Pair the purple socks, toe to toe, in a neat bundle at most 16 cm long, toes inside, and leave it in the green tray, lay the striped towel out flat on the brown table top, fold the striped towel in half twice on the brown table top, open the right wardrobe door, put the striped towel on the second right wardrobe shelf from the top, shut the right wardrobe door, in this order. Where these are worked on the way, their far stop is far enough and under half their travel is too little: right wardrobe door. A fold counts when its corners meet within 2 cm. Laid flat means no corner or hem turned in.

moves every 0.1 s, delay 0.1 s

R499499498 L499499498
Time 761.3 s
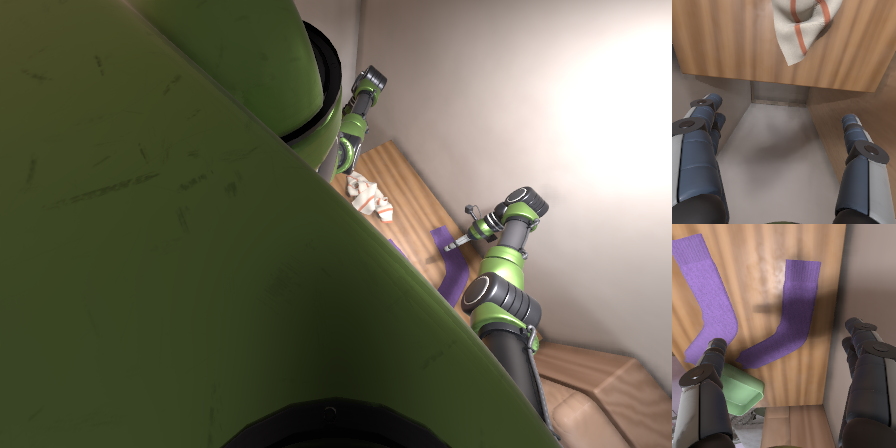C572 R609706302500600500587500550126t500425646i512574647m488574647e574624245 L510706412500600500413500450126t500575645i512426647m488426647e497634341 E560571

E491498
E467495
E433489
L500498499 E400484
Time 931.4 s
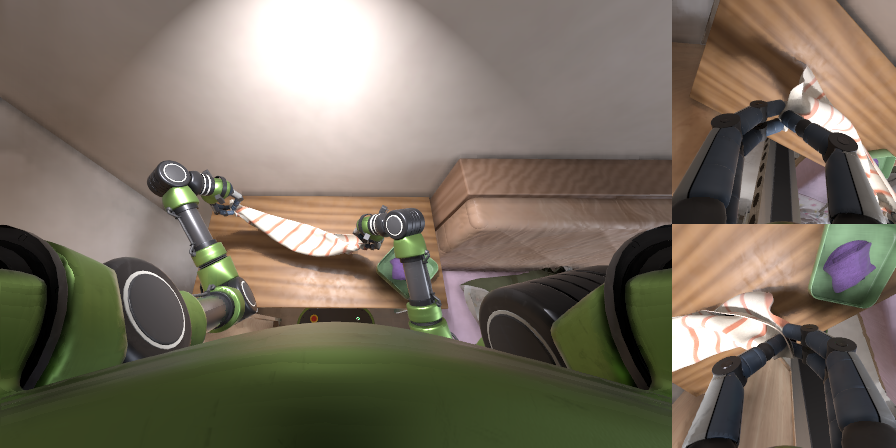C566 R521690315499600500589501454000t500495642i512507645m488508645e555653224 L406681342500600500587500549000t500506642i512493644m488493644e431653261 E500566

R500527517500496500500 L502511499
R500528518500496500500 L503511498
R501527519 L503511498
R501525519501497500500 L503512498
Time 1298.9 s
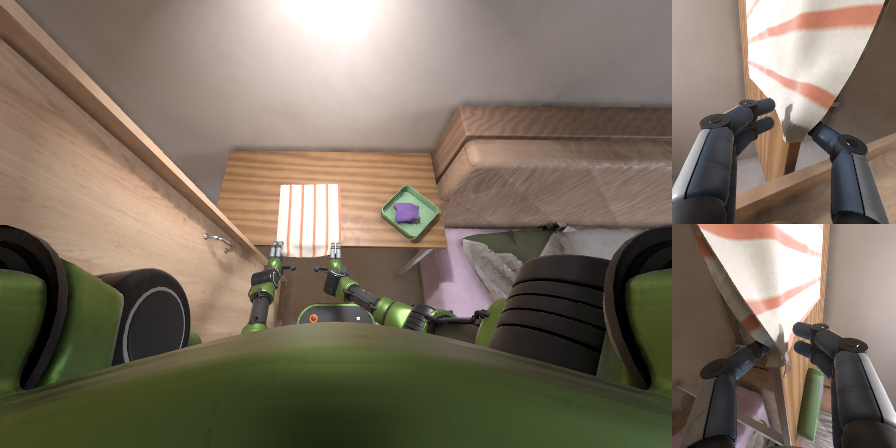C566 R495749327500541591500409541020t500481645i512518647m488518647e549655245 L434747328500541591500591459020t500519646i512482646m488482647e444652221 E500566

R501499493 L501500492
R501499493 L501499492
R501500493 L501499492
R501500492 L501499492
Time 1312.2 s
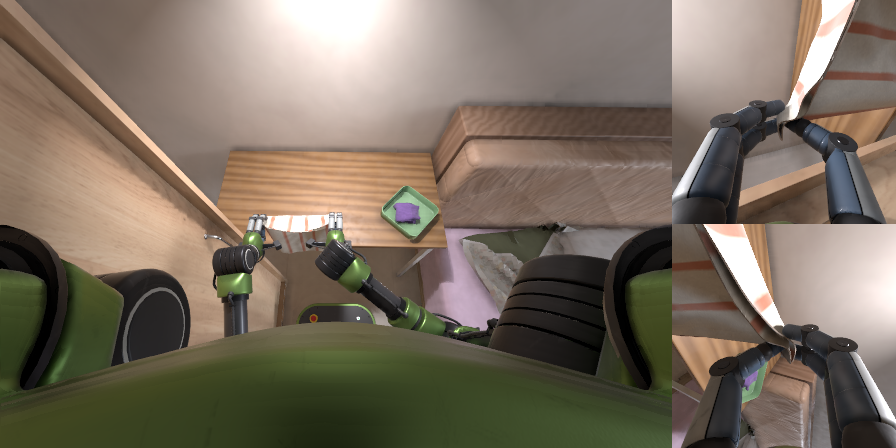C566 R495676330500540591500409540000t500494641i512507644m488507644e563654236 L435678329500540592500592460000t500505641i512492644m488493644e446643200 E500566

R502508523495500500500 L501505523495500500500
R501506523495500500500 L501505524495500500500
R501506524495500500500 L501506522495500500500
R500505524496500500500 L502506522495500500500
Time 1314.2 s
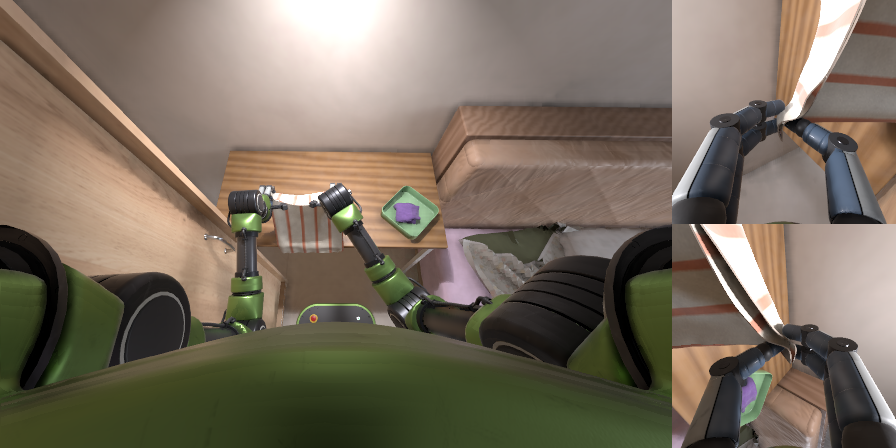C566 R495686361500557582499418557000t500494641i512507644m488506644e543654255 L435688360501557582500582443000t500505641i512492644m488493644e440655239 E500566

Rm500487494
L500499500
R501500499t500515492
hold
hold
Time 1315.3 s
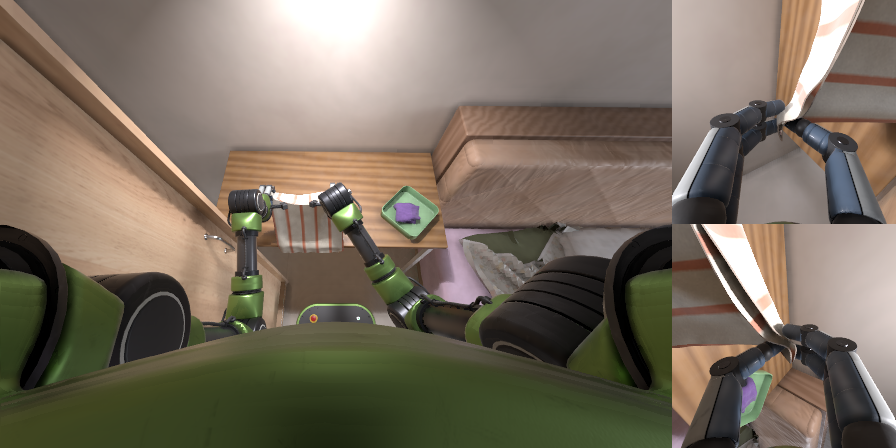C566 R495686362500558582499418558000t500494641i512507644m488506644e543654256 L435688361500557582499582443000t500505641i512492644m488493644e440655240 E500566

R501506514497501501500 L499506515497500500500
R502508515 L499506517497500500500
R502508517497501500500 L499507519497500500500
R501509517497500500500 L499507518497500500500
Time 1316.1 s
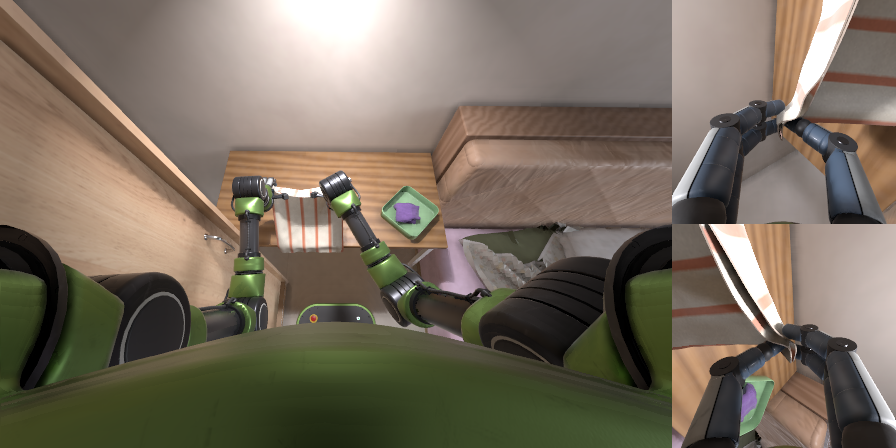C566 R495691371501563578500422563000t500494641i512507644m488506644e538652264 L435693371500562578499578438000t500505641i512492644m488493644e440654253 E500566

R501510515497500500500 L500509515497500500500
R501510515497500500500 L500510516497500500500
R501511515497500501500 L500512516497500500500
R501511514497500501500 L501512516497500500500
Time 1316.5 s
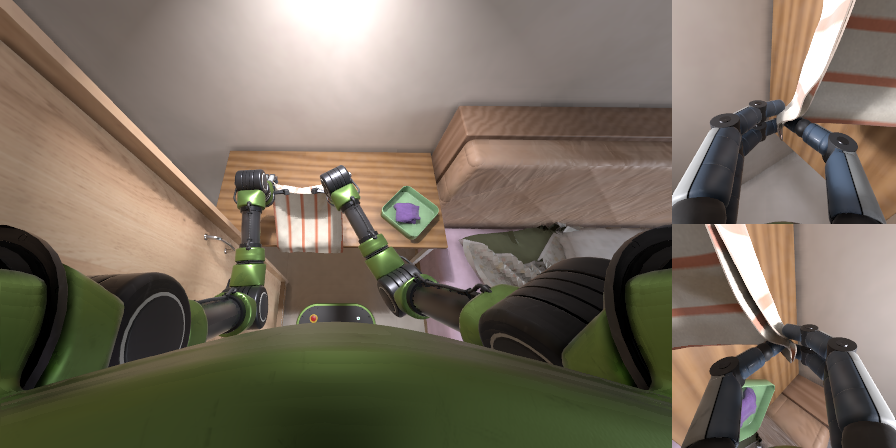C566 R495695376501565576500424565000t500494641i512507644m488506644e536650269 L434696376500565576499576435000t500505641i512492644m488493644e439654259 E500566

R501511513 L500512514497500500500
R501510512498500500500 L500511512
R501509510498500500500 L500508510498500501500
R500506508 L501506506
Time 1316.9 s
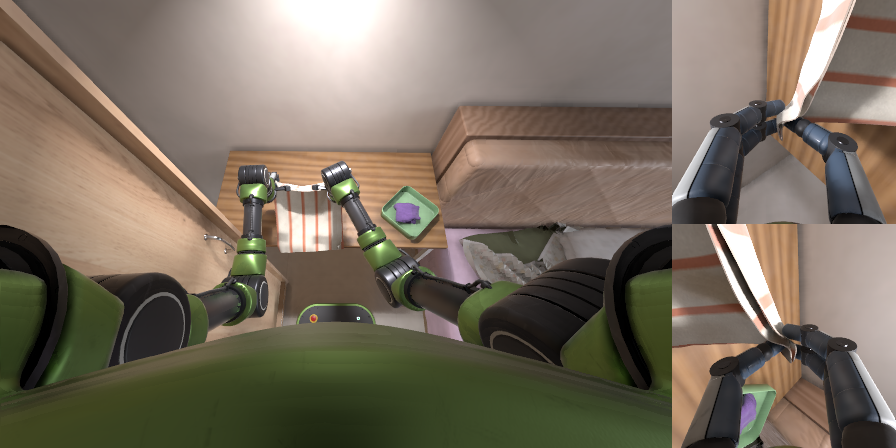C566 R495699381500567574501426567000t500494641i512507644m488506644e535648274 L434700381500567574499574433000t500505641i512492644m488493644e439652265 E500566

R500504504 L502503504499500500500
hold
hold
hold
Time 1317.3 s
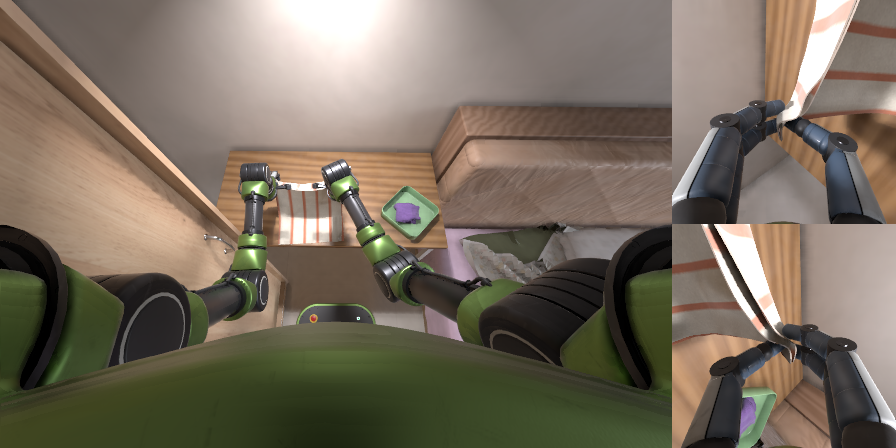C566 R495700383500568573501427568000t500494641i512507644m488506644e534647276 L435702383500568573499573432000t500505641i512492644m488493644e439652268 E500566

hold
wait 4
R500502501 L500502499
R500506503499500500500 L500506499
R500511505 L500511498499500500500
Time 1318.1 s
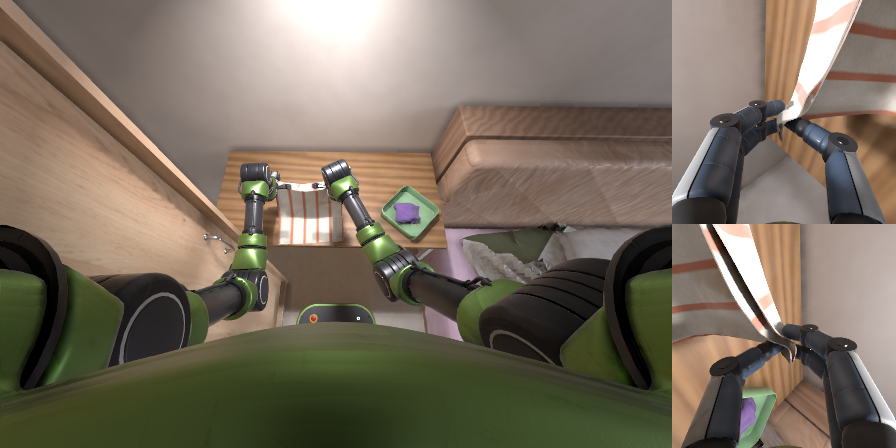C566 R495701383500568573501427568000t500494641i512507644m488506644e534647277 L435702383500568573499573432000t500505641i512492644m488493644e439652268 E500566

R500515506 L500514498
R501519506499500500500 L501517498
R501520505499499500500 L502518498499500500500
R501518503498499500500 L502518498498500500500
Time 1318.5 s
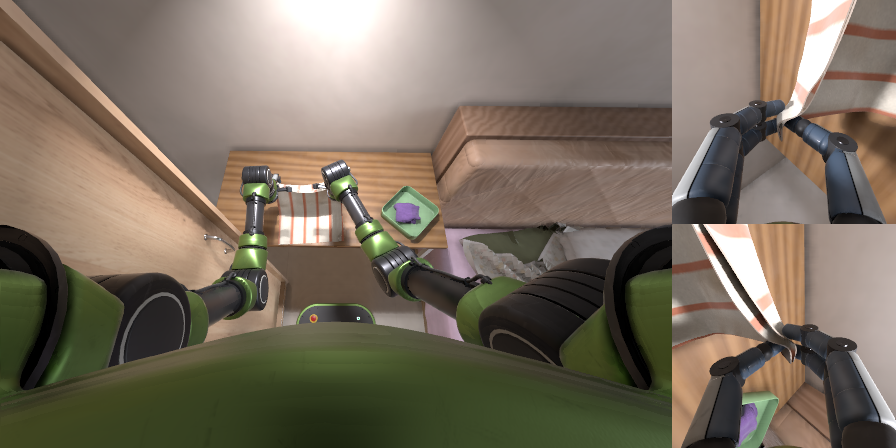C566 R495706385500569572501428569000t500494641i512507644m488506644e533646279 L435707383500569573499573431000t500505641i512492644m488493644e439651268 E500566

R501515501 L502516499
R502512499498500500500 L501512499
R502508497 L501509498499500500500
R501505493 L501506494
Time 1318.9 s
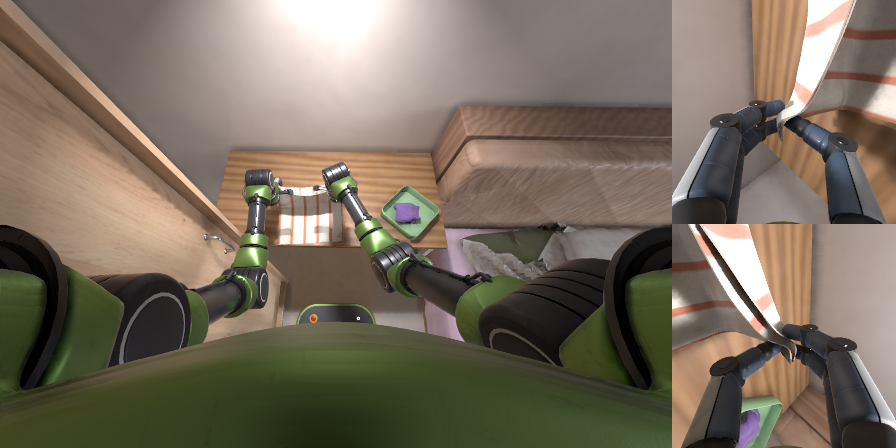C566 R495711386500571571500429571000t500494641i512507644m488506644e532645281 L435712383500570571499571430000t500505641i512492644m488493644e439651269 E500566

R501503487 L501503489
R500503482 L501502483
R501503478 L501502479
R501504476 L501503476
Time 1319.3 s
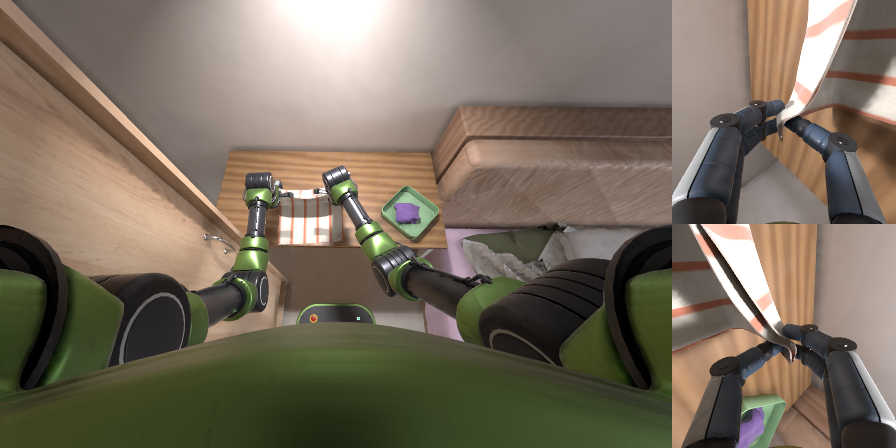C566 R495712382500571570500430571000t500494641i512507644m488506644e533646279 L435714380500571571499571429000t500505641i512492644m488493644e439652267 E500566

R501504476 L501502477
R501504477 L501502478
R501504479 L501502480
R501504480 L501503481
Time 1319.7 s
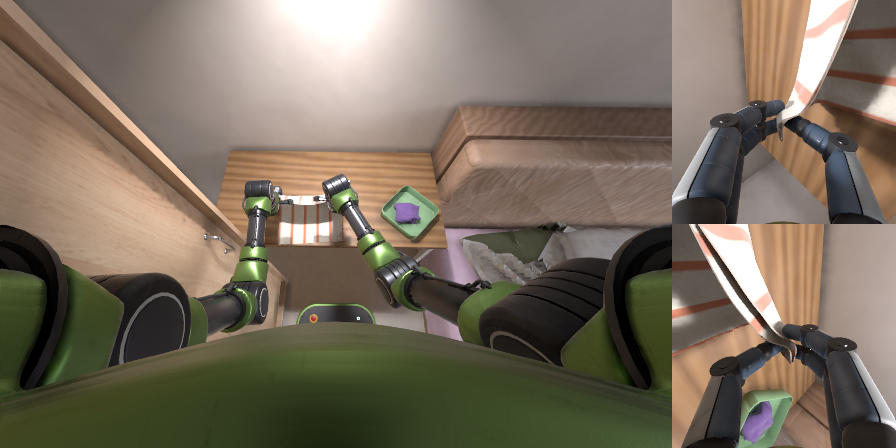C566 R495714376500571571500429571000t500494641i512507644m488506644e535649273 L435715373500571571499571429000t500505641i512492644m488493644e439653261 E500566

R501506479 L501504481
R500506479 L501505480
R500506479 L501507480
R500506480 L501508480
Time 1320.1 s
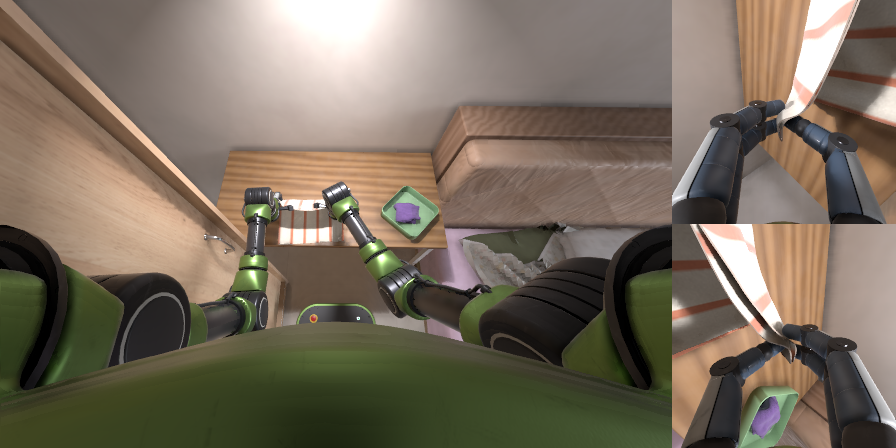C566 R495716369500571571500429571000t500494641i512507644m488506644e537651268 L435716367500571571499571429000t500505641i512492644m488493644e439654255 E500566

R501507480 L501508482
R501507481 L500509482
R501508481 L500508483
R501510482 L500509483
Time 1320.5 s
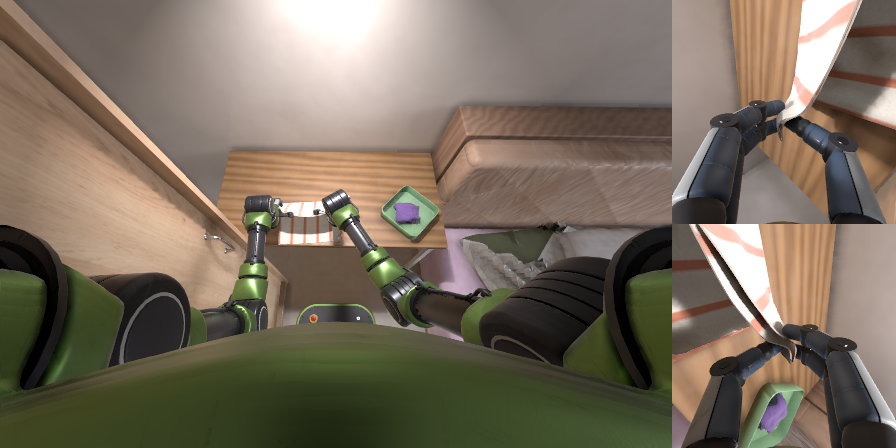C566 R496718364500571571500429571000t500494641i512507644m488506644e539652264 L435719362500571571499571429000t500505641i512492644m488493644e440655250 E500566

R501511484 L500509483
R502511484 L500510483
R502510486 L500510485
R501509487 L501509489
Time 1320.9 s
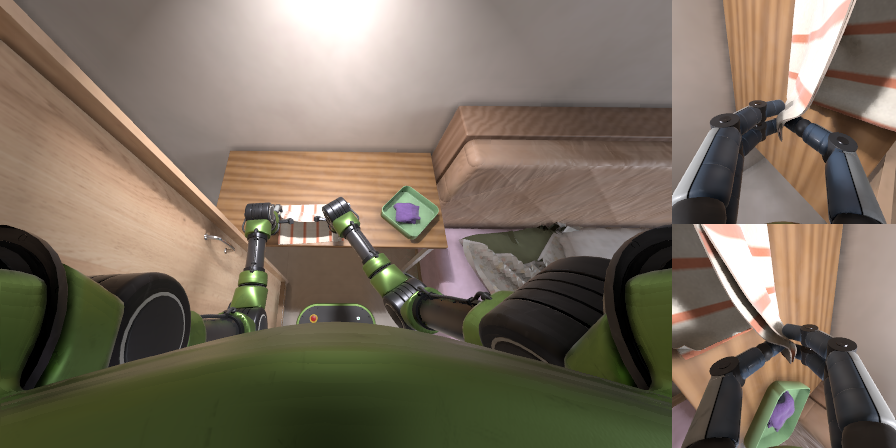C566 R496721359500571571500429571000t500494641i512507644m488506644e540653260 L435722357500571571499571429000t500505641i512492644m488493644e440655246 E500566

R501507490 L501508491
R500505493
hold
hold
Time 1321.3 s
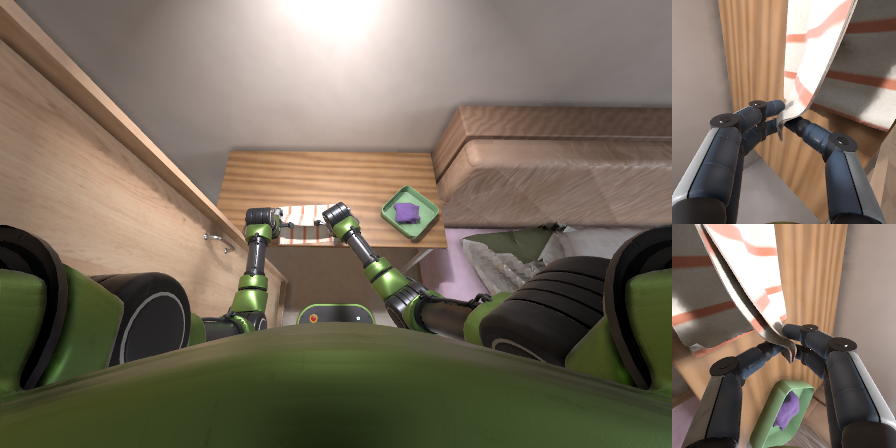C566 R496724356500571571500429571000t500494641i512507644m488506644e541653258 L435725355500571571499571429000t500505641i512492644m488493644e440655243 E500566

hold
hold
R501499499
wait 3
R500501498500501500500 L501500499
R500504496500502500500
R499507495499504500500 L502502498
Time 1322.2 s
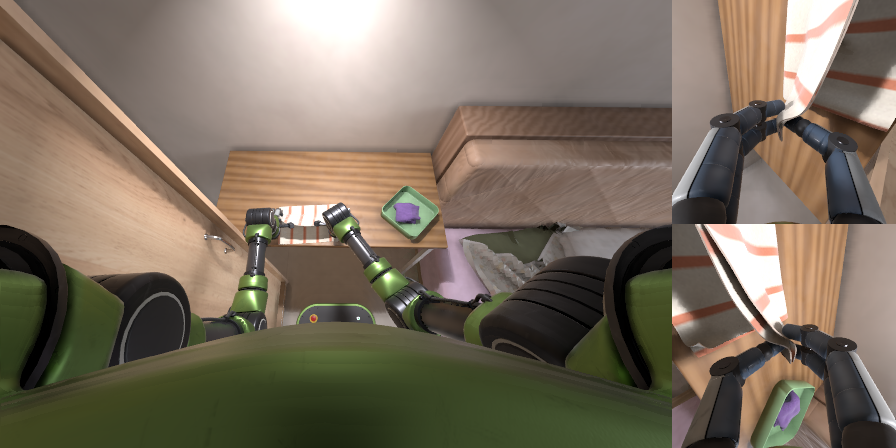C566 R496724356500571570501430571000t500494641i512507644m488506644e542653258 L435725355500571571499571429000t500505641i512492644m488493644e440655243 E500566

R499509494499506500500 L501503497
R498510494498507500500 L501505496
R498512493498508500500 L501506496
R497514493498508500500 L500506496
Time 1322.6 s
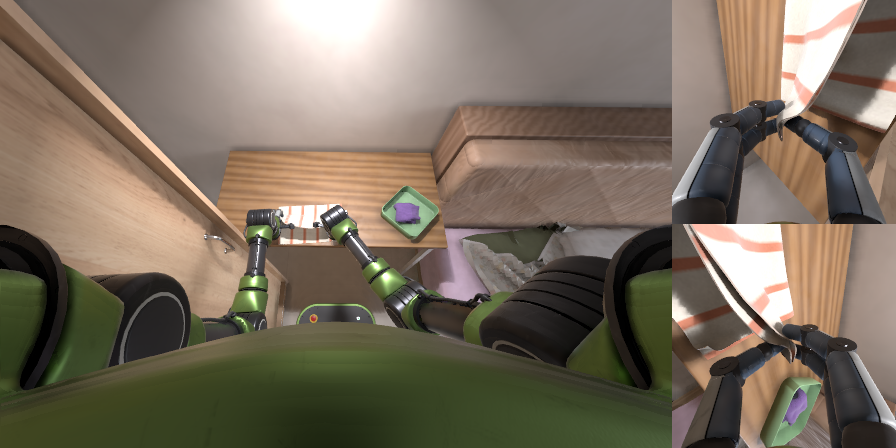C566 R495727354505572569505430572000t500494641i512507644m488506644e541653258 L436726354500570571499571430000t500505641i512492644m488493644e440655243 E500566

R497516492498509500500 L500507496
R497516492498509501500 L501507496
R498516493498509501500 L501507496
R498517494498508501500 L501506497
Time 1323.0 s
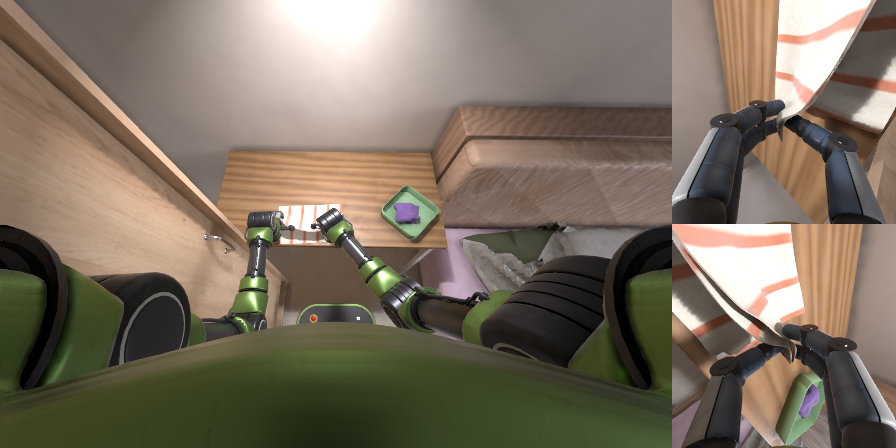C566 R495732352511573567512432572000t500494641i512507644m488506644e539653260 L436728353500571571499571430000t500505641i512492644m488493644e440655243 E500566

R498519495498508501500 L501506497
R499519495498509501500 L501506497
R500519496498509501500 L501506496
R500519496498508501500 L501506496
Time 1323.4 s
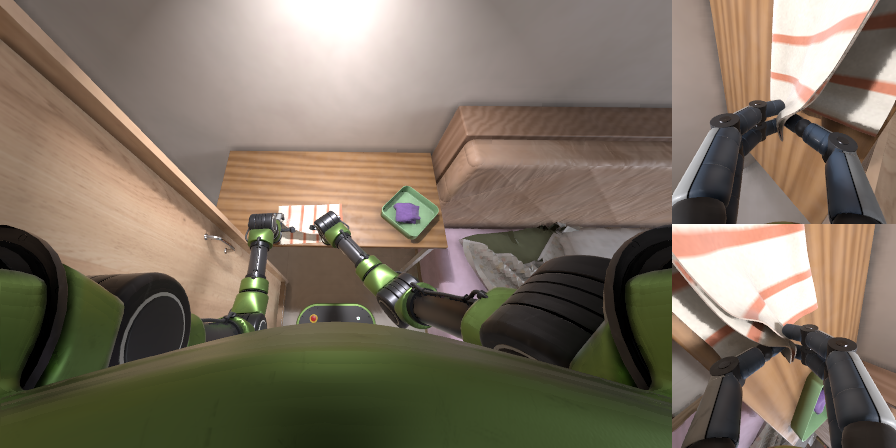C566 R494738351517575564519434572000t500494641i512507644m488506644e536652263 L436731353500571571499571429000t500505641i512492644m488493644e440655243 E500566

R499518496498507500500 L501506496
R499515497498506500500
R500511497498505500500 L501503498
R500507498
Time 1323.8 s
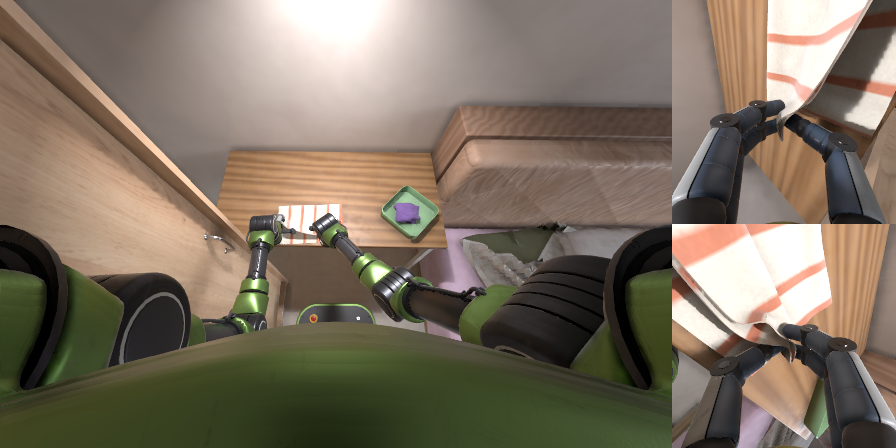C566 R494744350521576561525435572000t500494641i512507644m488506644e533650267 L436732352500571571499571429000t500505641i512492644m488493644e440655242 E500566

hold
hold
hold
hold
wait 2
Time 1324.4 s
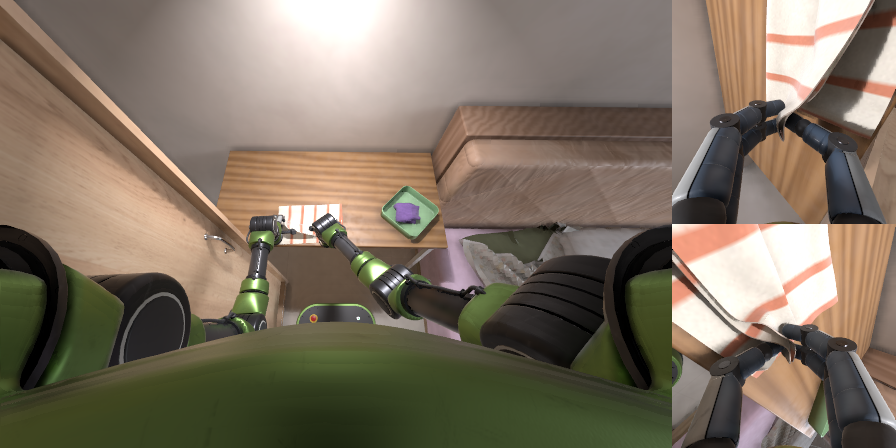C566 R494745350522577560526436572000t500494641i512507644m488506644e532650268 L436733352500571571499571429000t500505641i512493644m488493644e440655242 E500566

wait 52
R500501499
hold
R500502499
R500502499
R500502500
